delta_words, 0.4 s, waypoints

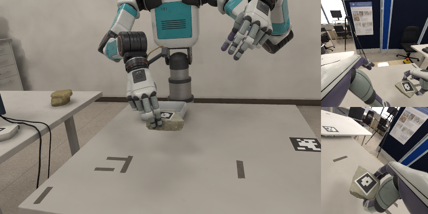R -32 262 635, 18 98 2, 5 1 -100, 61, tips 15 9 123, 23 86 123, 6 84 123, -8 28 65, -17 31 57. L 164 94 631, -57 82 3, 5 0 100, 93, tips 15 10 122, 24 -104 119, 6 -105 123, -8 -31 78, -19 -32 71. Camera 1066, -3 34 94, 100 7 0

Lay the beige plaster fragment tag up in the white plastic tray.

R up 1 tipaway 0 close 15t502533492i499479499m500481496r500500499l500500501 L up 5 tipaway 0 close 1t500499500i500500500m500500500r500500499l500500500
